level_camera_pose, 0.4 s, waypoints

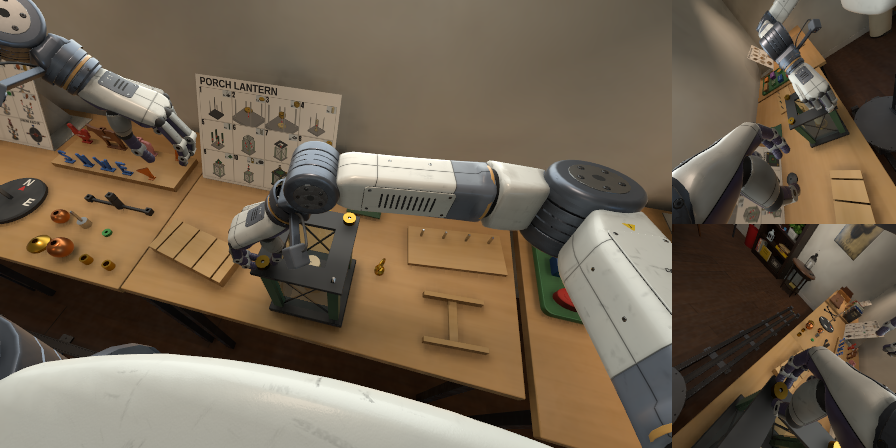R -131 471 249, 1 100 0, -100 1 0, 20, tips 14 30 124, 23 65 125, 6 65 124, -10 40 65, -22 39 59. L -293 348 386, 0 100 0, -100 0 -1, 44, tips 15 -17 124, 24 -77 125, 6 -76 125, -10 -40 66, -21 -39 59. Base. Head 14 55. Camera 1455, 0 82 57, 100 0 0
R467618312501600500400501500020t500500500i500500500m500500500r500500500l500500500 L427587347500600500400500499044t500500500i500500500m500500500r500500500l500500500 B500500500 E500500

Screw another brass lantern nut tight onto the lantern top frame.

R467617312501600500426500567021t501496500i500504500m500505500 L427587346500600500400500499044
